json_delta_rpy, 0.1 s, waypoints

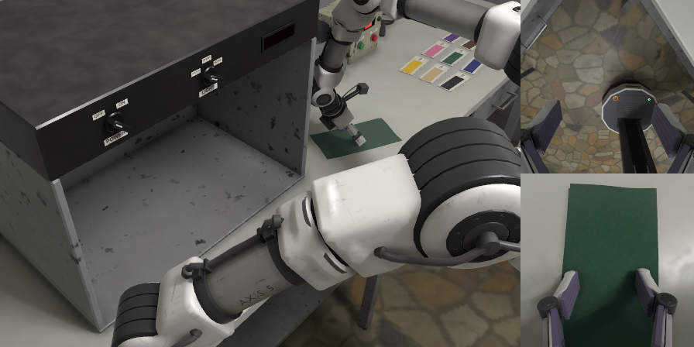R 267 -676 868, -52 -23 -82, -41 91 0, 64. L 680 247 1120, 0 0 -100, 0 -100 0, 96. Camera 595 554 1800, -4 -75 -66, -100 5 1

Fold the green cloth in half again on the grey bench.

{"right": {"position": {"x": -10.5, "y": 3.8, "z": -0.3}, "rotation": {"roll": -0.1, "pitch": 0.0, "yaw": -11.1}, "grip": 0.66}, "left": {"position": {"x": 0.0, "y": 0.2, "z": 0.0}, "rotation": {"roll": -0.1, "pitch": -0.1, "yaw": 0.0}}}
